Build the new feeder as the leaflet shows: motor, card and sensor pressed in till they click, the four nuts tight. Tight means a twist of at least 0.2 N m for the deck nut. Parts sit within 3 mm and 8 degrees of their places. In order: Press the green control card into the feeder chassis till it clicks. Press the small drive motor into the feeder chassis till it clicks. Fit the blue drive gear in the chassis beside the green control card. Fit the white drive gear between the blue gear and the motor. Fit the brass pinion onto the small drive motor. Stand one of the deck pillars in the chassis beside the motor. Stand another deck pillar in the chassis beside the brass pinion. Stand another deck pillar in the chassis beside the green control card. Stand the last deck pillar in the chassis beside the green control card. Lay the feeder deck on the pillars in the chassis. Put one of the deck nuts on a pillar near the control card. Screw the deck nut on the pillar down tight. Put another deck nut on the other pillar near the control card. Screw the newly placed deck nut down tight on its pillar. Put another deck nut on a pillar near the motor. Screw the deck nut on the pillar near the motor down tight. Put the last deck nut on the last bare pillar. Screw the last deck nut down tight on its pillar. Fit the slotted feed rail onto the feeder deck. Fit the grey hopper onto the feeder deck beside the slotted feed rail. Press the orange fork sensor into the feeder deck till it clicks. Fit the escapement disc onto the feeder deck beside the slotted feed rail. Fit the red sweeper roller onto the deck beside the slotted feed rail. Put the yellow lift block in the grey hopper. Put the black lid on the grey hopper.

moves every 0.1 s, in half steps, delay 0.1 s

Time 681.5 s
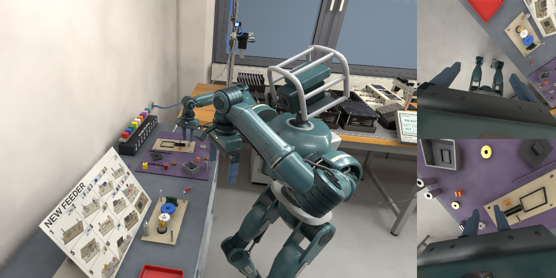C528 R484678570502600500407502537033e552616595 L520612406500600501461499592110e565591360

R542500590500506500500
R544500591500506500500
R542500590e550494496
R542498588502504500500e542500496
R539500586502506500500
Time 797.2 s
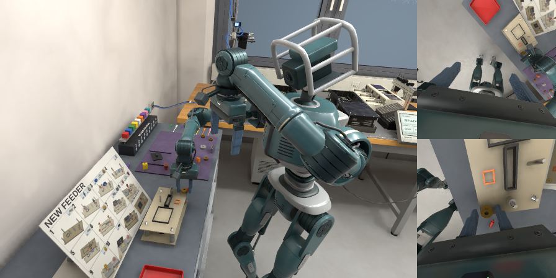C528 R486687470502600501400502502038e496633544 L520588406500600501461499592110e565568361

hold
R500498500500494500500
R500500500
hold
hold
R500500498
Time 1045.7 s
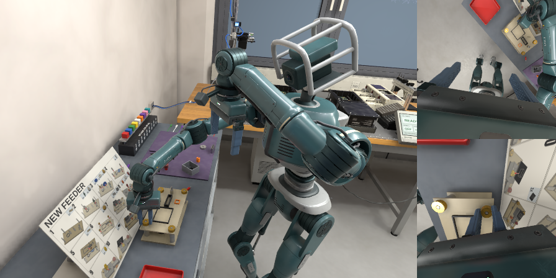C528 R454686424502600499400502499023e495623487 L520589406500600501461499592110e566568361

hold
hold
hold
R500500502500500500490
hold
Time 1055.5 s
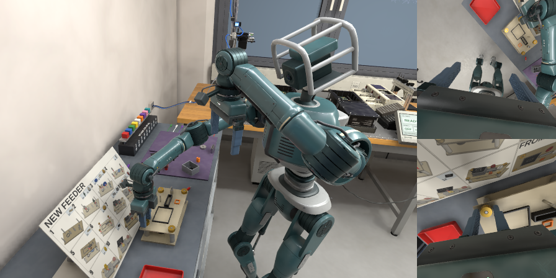C528 R453686425500600499524501597031e496625487 L520588406500600501461499592110e566568361

R500502500500456500500
R500502500500462500500
R500502500500464500500
R500502500500464500500
R500502500500464500500
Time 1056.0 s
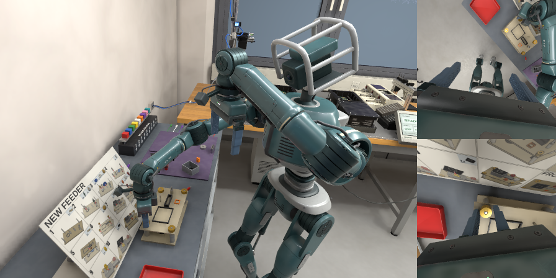C528 R453687425500600499474501597031e496624487 L520588406500600501461499592110e566568361

R500500498498464500500
R500500498498462500500
R500502500500462500500
R500502500500472500500
R500500500500486500500
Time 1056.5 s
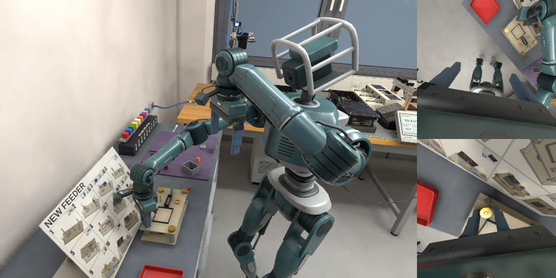C528 R453687424501600498443502582031e495624487 L520588406500600501461499592110e566568361

hold
hold
R500500500500502500469
hold
hold
hold
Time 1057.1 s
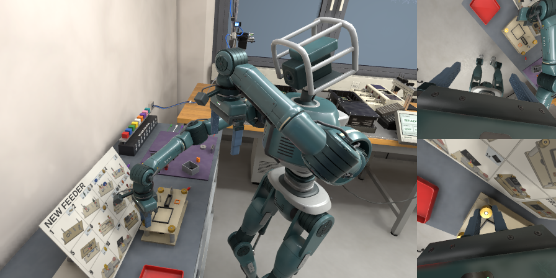C528 R453687424501600498440502580024e495624487 L520588406500600501461499592110e566568361

hold
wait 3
R498500502500504500500
R498500502500508500500
R498500502500510502500
R498500502500512502500
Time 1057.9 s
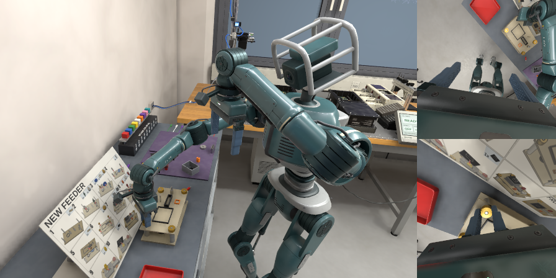C528 R453687424501600498443502582023e495624487 L520588406500600501461499592110e566568361

R498502502500512500500
R498502502502510500500
R498502502502506500500
hold
hold
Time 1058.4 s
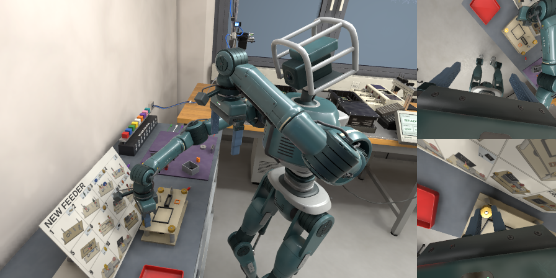C528 R453687424501600498450502587023e495624487 L520588406500600501461499592110e566568361

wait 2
R498502500500510500500
R498502500500520500500
R498502502500524500500
R498502502500526500500
R500500500500494500500
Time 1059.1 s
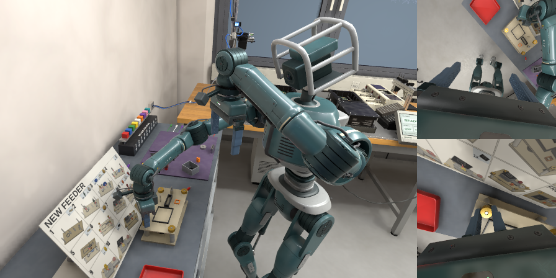C528 R453687424501600498459502591023e495624487 L520588406500600501461499592110e566568361

hold
hold
hold
hold
R500500500500500500514
R500500500500500500510
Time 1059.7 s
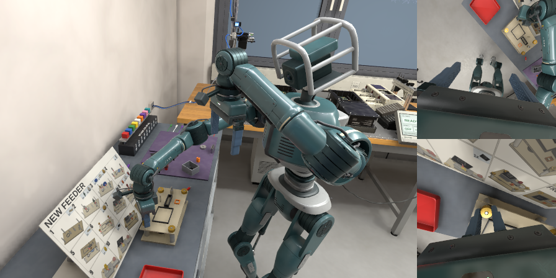C528 R453687424501600498457502590023e495624487 L520588406500600501461499592110e566568361

hold
hold
R500496500
R500486500
R500470500
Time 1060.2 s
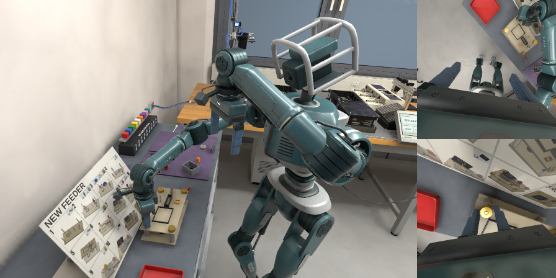C528 R453687424501600498457502590033e495624487 L520588406500600501461499592110e566568361

R500450500
R505442515500496500500
R513452546500490500500
R519470578500486500500
R524488591500484498500
